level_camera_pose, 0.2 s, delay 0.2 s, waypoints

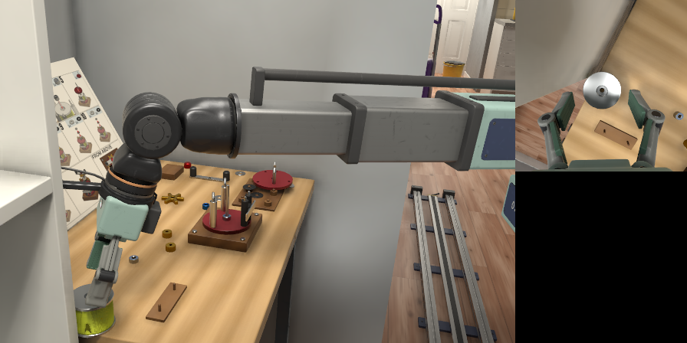R -198 396 588, -33 94 -10, -28 0 96, 76. Base. Camera 466, 2 36 93, 100 -4 0
R451599397467594490472500596076 B500500500

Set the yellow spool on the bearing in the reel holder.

R450604397467594491472500596076 B500499500
